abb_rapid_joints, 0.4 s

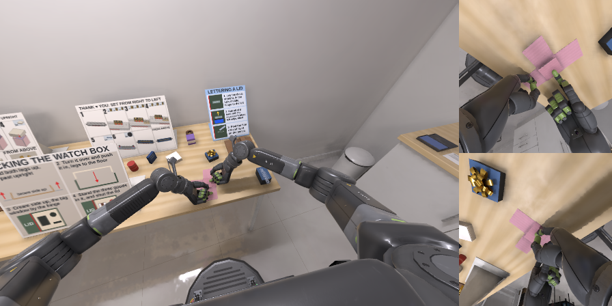R joints 49 27 -65 80 -95 62 -55, 476 8 78, -3 97 -26, 1 -26 -97, 0, tips 33 78 95, 29 110 121, 5 41 64, -10 38 59, -22 37 55. L joints 41 32 -64 96 73 -59 140, 415 -15 67, 4 -96 -26, 1 -26 97, 0, tips 33 -78 95, 28 -107 122, 5 -41 64, -10 -38 58, -22 -37 55. Torso joints 383. Base. Camera 70 -15 655, 67 -13 -73, -20 -98 0
T_ROB_R: MoveAbsJ [49.3,27.5,-64.8,80.5,-95.5,62.4,-54.5], vmax, fine, tool0;
T_ROB_R: g_MoveTo 0.0;
T_ROB_R: Set_thumb [33.2,78.4,94.9];
T_ROB_R: Set_index [28.6,109.8,121.3];
T_ROB_R: Set_middle [5.5,40.5,63.7];
T_ROB_R: Set_ring [-9.6,37.8,58.7];
T_ROB_R: Set_little [-21.9,37.3,54.6];
T_ROB_L: MoveAbsJ [41.2,32.2,-64.2,96.3,73.1,-58.8,140.1], vmax, fine, tool0;
T_ROB_L: g_MoveTo 0.0;
T_ROB_L: Set_thumb [33.1,-78.3,94.9];
T_ROB_L: Set_index [28.3,-106.6,122.3];
T_ROB_L: Set_middle [5.1,-40.5,63.7];
T_ROB_L: Set_ring [-10.1,-38.1,58.5];
T_ROB_L: Set_little [-21.8,-37.2,54.7];
Set_torso [382.6];
Set_base [0.0,0.0,0.0];

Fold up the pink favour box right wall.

T_ROB_R: MoveAbsJ [49.0,26.8,-65.0,79.4,-95.7,61.8,-55.1], vmax, fine, tool0;
T_ROB_R: Set_thumb [32.6,79.1,94.9];
T_ROB_R: Set_index [29.2,111.5,121.1];
T_ROB_R: Set_middle [5.5,40.3,64.5];
T_ROB_R: Set_ring [-9.6,38.1,58.5];
T_ROB_R: Set_little [-21.9,37.1,54.4];
T_ROB_L: MoveAbsJ [41.1,32.1,-64.2,96.0,73.3,-58.7,139.8], vmax, fine, tool0;
T_ROB_L: Set_thumb [33.6,-77.8,95.2];
T_ROB_L: Set_index [30.4,-118.0,117.7];
T_ROB_L: Set_middle [5.1,-40.4,64.5];
T_ROB_L: Set_ring [-10.2,-38.1,58.5];
T_ROB_L: Set_little [-21.4,-37.1,55.4];
Set_base [-0.1,-0.1,0.0];
